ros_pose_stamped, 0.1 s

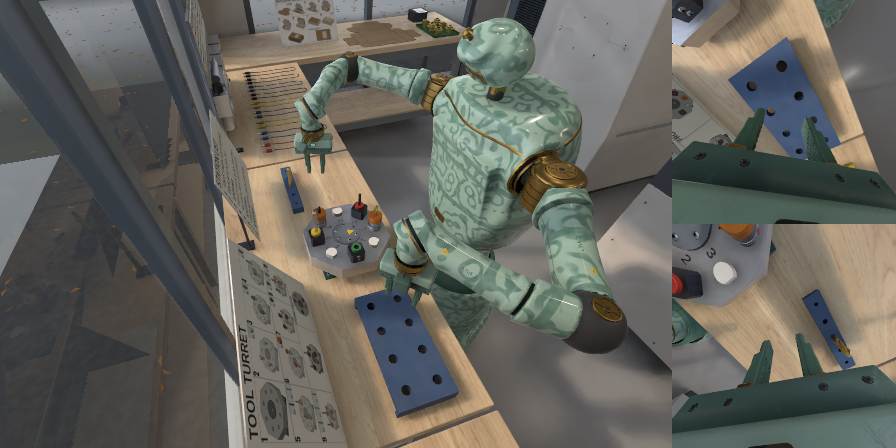R 505 -224 971, 0 1 -100, 94 -35 0, 33. L 431 286 960, 1 0 -100, -71 70 -1, 52. Base. Camera 674 628 1621, -18 -66 -73, -96 29 -3
right_pose: {position: {x: 0.5054, y: -0.2238, z: 0.9710}, orientation: {x: -0.821, y: -0.572, z: -0.002, w: 0.003}}
right_gripper: {position: 0.0330}
left_pose: {position: {x: 0.4312, y: 0.2860, z: 0.9596}, orientation: {x: -0.385, y: 0.923, z: -0.002, w: 0.003}}
left_gripper: {position: 0.0518}
base: {forward: 0.0000, left: 0.0000, turn_left: 0.000}

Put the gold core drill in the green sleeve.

right_pose: {position: {x: 0.5359, y: -0.2701, z: 0.9625}, orientation: {x: -0.821, y: -0.571, z: -0.003, w: -0.001}}
left_pose: {position: {x: 0.4312, y: 0.2863, z: 0.9594}, orientation: {x: -0.385, y: 0.923, z: -0.002, w: 0.002}}
